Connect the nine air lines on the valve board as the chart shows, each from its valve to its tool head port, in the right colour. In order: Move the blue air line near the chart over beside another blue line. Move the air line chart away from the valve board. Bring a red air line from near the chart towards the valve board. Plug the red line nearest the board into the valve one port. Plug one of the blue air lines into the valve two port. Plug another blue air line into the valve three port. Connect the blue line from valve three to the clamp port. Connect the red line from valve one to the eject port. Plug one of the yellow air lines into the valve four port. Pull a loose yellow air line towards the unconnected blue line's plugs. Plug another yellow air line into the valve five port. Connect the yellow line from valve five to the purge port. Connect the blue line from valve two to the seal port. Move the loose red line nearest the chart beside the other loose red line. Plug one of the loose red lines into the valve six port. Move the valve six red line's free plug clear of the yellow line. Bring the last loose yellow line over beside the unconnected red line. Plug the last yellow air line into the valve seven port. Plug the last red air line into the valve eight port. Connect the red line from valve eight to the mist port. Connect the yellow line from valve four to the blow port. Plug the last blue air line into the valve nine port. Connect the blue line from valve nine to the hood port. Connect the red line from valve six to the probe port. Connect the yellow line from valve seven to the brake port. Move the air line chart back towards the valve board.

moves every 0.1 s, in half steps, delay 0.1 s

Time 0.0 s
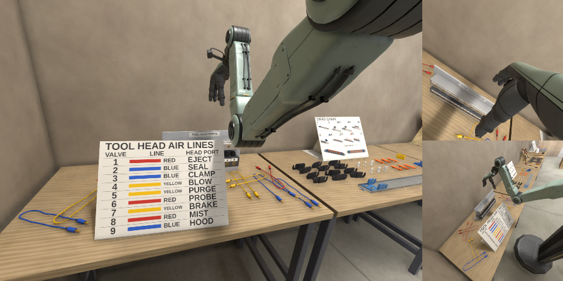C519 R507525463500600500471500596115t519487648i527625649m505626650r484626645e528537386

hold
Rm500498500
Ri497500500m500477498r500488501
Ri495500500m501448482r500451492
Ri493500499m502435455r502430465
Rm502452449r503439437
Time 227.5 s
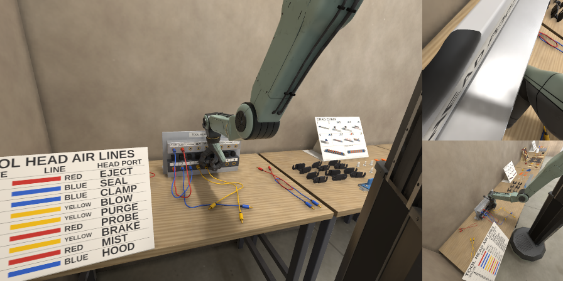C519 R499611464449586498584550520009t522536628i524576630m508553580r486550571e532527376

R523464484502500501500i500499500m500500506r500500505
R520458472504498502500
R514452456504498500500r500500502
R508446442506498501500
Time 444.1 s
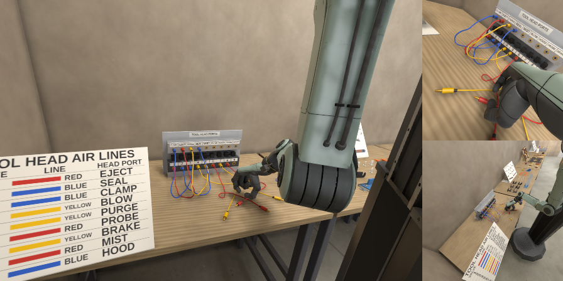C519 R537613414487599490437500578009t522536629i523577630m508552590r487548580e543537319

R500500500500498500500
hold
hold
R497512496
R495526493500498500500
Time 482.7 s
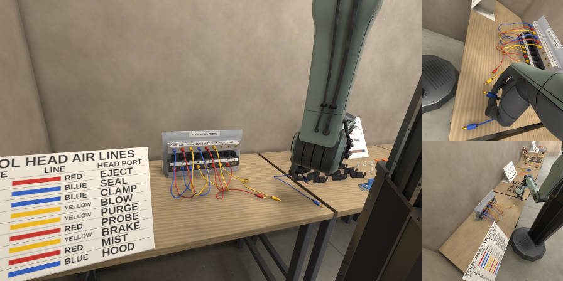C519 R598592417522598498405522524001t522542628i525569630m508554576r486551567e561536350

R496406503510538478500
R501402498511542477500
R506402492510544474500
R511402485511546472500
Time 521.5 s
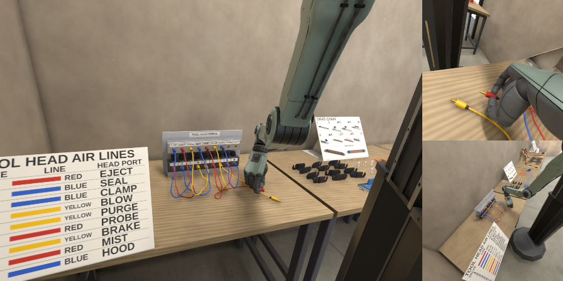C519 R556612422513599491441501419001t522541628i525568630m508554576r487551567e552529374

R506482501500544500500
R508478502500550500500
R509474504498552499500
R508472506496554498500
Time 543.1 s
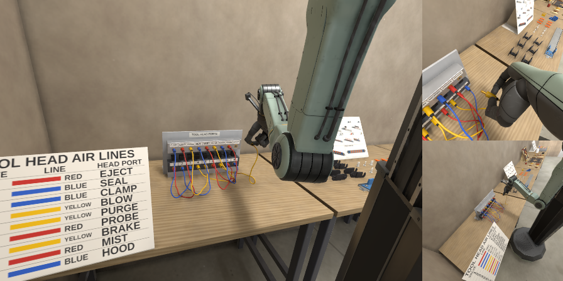C519 R547571451455588516581533548000t522542629i525568631m508554576r487551567e548537341

R490490506501534503500
R493494505502522501500
R496496503499512502500
hold
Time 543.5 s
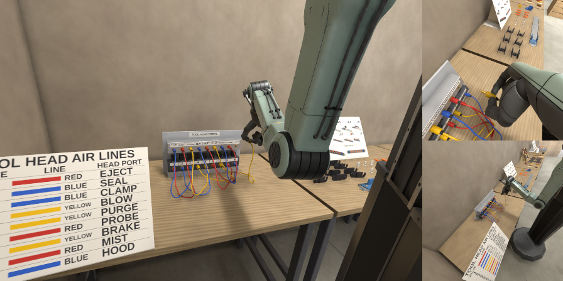C519 R545569453459587527590534528000t522542629i525568631m508554576r487551567e547537343

hold
hold
R497512510496498498500
R493524523490498497500
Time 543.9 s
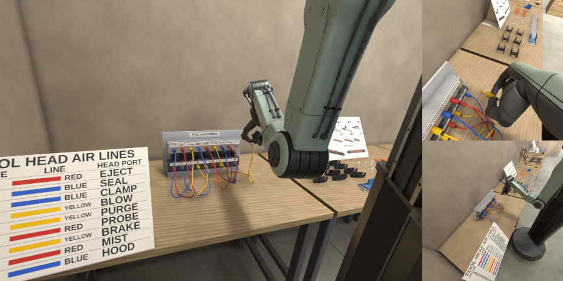C519 R545569453459587526590534527000t522542629i525568631m508554576r487551567e547537344

R489538541485498495500
R488550554481496493500
R484554557478496494500
R483550554478496494500
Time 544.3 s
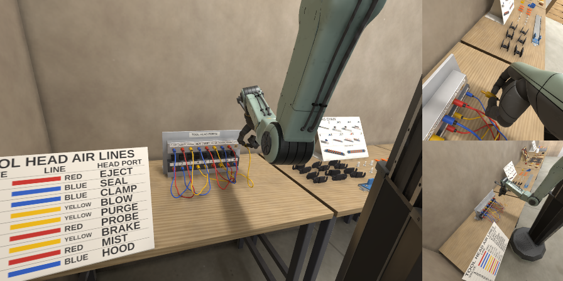C519 R543579462461591514590534525000t522542629i525568631m508554576r487551567e545535356

R482538542483496494500
R484526530487498496500
R489514519493500497500
R493502514
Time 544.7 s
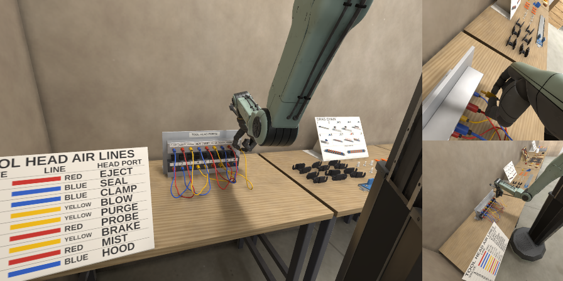C519 R539587470464593501591535522000t522542629i525568631m508554576r487551567e543530372

R497498507
hold
R500500500
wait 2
R499498502
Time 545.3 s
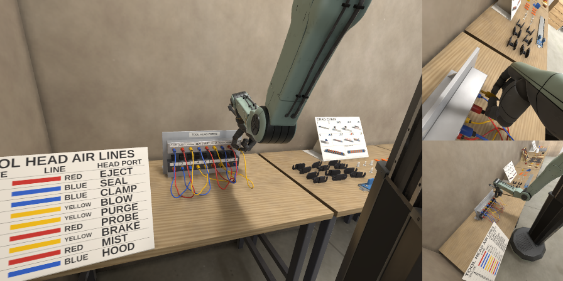C519 R539587472465594501591534522000t522542629i525568631m508554576r487551567e542529375

R499498506499500502500
R498498508
R498500508
R497500505
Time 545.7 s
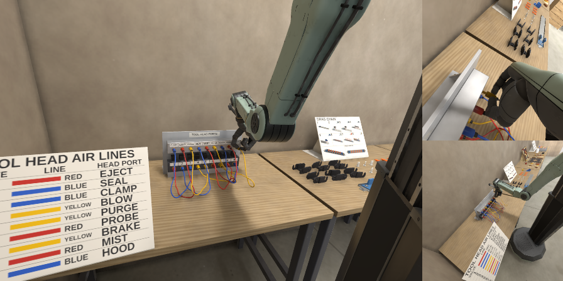C519 R538587473464593501591535522000t522542629i525568631m508554576r487551567e542528376

R498500504
hold
R499500502
hold
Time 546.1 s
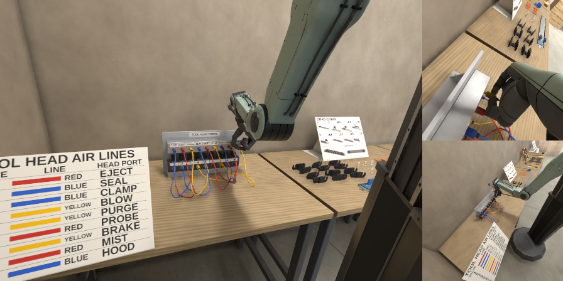C519 R538587474464593501591535522000t522542629i525568631m508554576r487551567e542528377

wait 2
R498498504t502507498i502492495
R497498505t503513494i503486491m500500501r500500501
R495500506t503519491i504481487
R494500508500498500500
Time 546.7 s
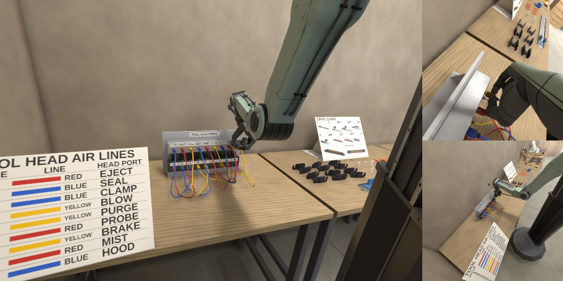C519 R538587474464593501591535522000t522542629i525568631m508554576r487551568e542528377

R495498511t503519491i504480487m500500499
R495498511i504480486r500500499
R496500509
R495498511
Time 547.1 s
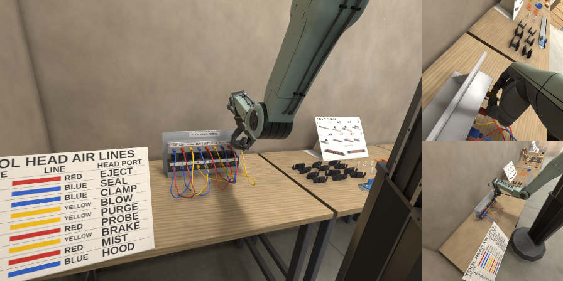C519 R537587475464593500591535523000t522543628i524568631m508554576r487551568e542527378

R492498512
R491498514
R493498514
R492498516
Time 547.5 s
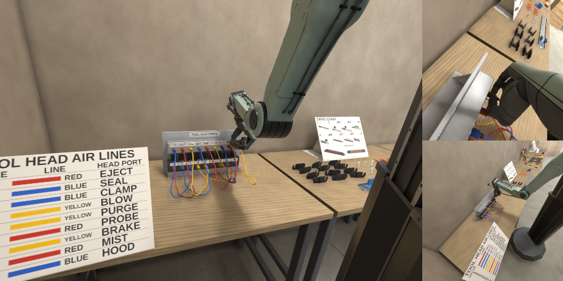C519 R537587476464593500591535522000t522544628i525568631m508554576r487551567e541527379

R491498518
R491498518
hold
R492498512
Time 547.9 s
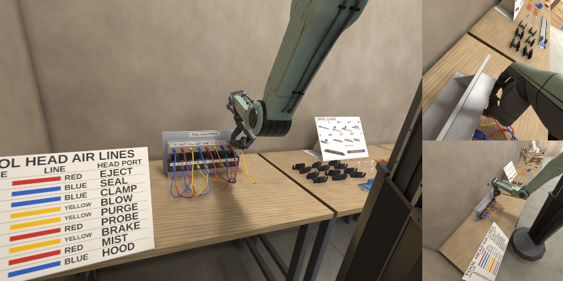C519 R537587477464593500591535522000t521544628i525568631m508554576r487551567e541526381

hold
hold
R497500505t503509496i502489493
R501500498t501500500i500499500
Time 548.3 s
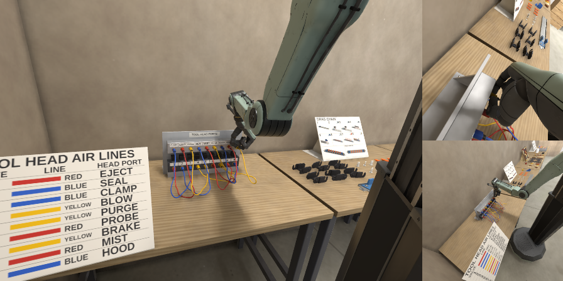C519 R537587477464593500591535522000t521544628i525568631m508554576r487551567e541526381

R501500498t500499500i500501500
hold
Rt499499500i500501500
hold
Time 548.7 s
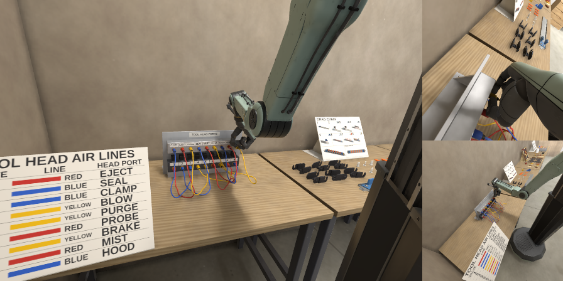C519 R537587477464593501591535523001t521542628i525570631m508554576r487551567e541526380

Rt499495500i499505499m500500501r500500501
R501500498t501492500i499508499m500499506r500498506
R507486495m500498509r500499506
R514470489502500501500t501498500i499502500m500498509r500499506
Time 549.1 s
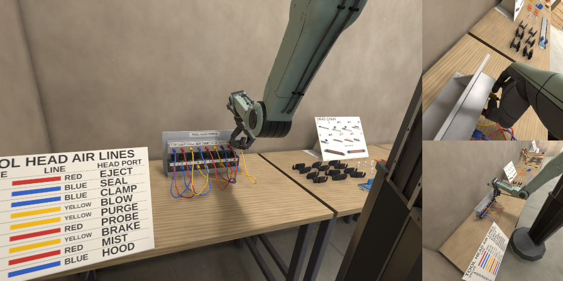C519 R537586476464593500591535523009t521536628i524576630m508553579r487550571e541526380

R519464484506500501500t501501500m500500507r500499506
R518464480510502503500m500501505r500499505
R511468472520504505500r500499504
R504472464530506508500
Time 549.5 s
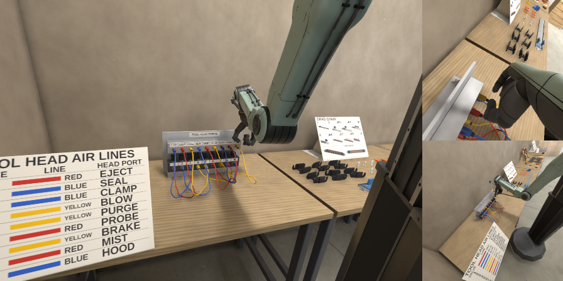C519 R541578473463593507591535524010t522536628i523577631m508552588r487549578e543529375

R500478462529506509500
R500484471523504509500r500500501
R500492487513502504500
hold
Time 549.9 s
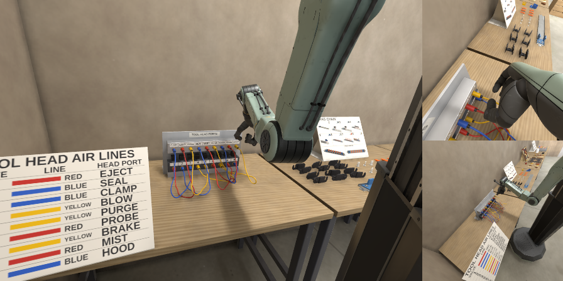C519 R541574467458587526590535528010t522536628i523577631m508553589r487549579e545535357

hold
hold
B498500500
B492500500
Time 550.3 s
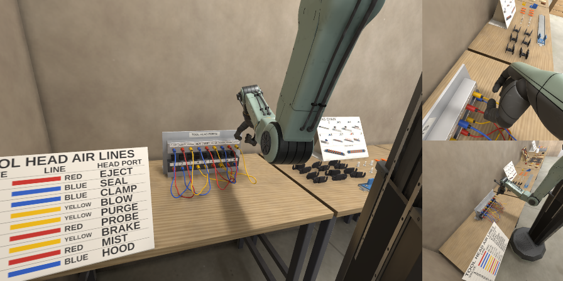C519 R541574467458587527590534528010t522536628i523577631m508553589r487549580e545535356

B481500500
B468500500
B457500501
B451500501
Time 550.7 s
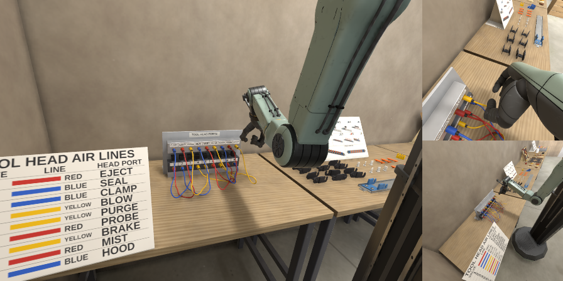C519 R550574463459587526590534528010t522536628i523577631m508553589r487549580e552535352

B449500500
B451500500
B458500500
B467500500
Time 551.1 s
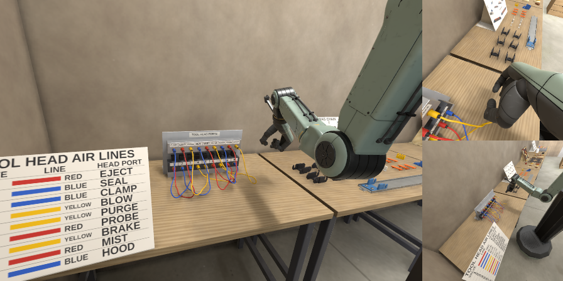C519 R570574452458587527590535528010t522536628i523577631m508553589r487549580e572535342

B478500500
hold
hold
hold
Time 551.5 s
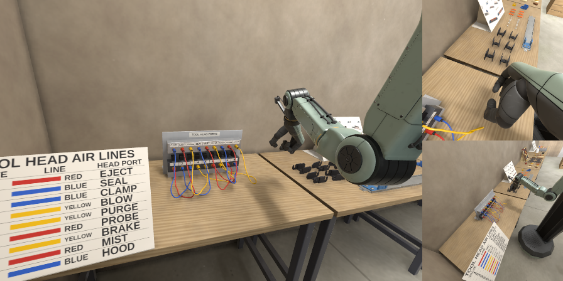C519 R577573449458587527589535528010t522536628i523577631m508553589r487549580e581535338

hold
hold
R502498496
R481496493501496498500
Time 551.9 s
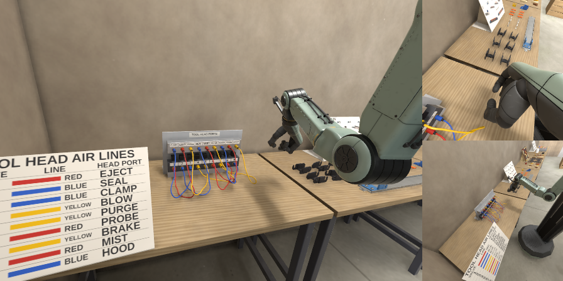C519 R576574449458587527590535528010t522536628i523577631m508553589r487549580e581535338

R455492487499490497500
R428486479498484495500
R407482471499480493500
R397478466499476493500
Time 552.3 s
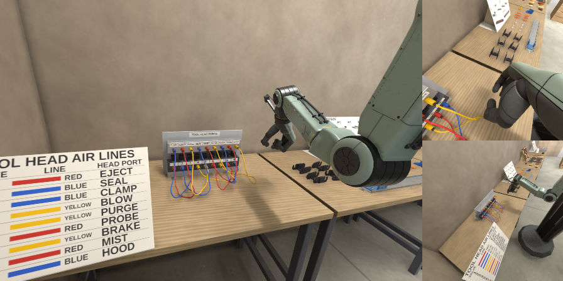C519 R565571445459588523588532536010t522536628i523577631m508553589r487549580e579535336

R391476463498474495500
R388476464498474495500
R387476464499474493500
R388476462499474493500
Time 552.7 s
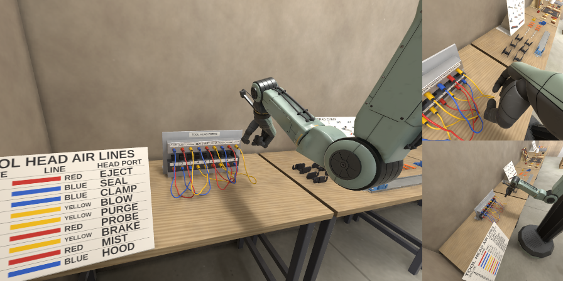C519 R540566437461591514581527552010t522536628i523577631m508553589r487549580e574535335

R388476462498474495500
R386476461500472496500
R388476462500472496500
R388476460498474495500
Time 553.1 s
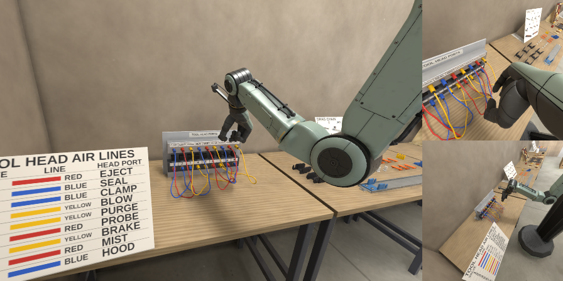C519 R515561427464593507571522567010t522536628i523577631m508553589r487549580e567534336

R388474460499474493500
R387474459501474494500
R387476457501474494500
R389476458501474494500
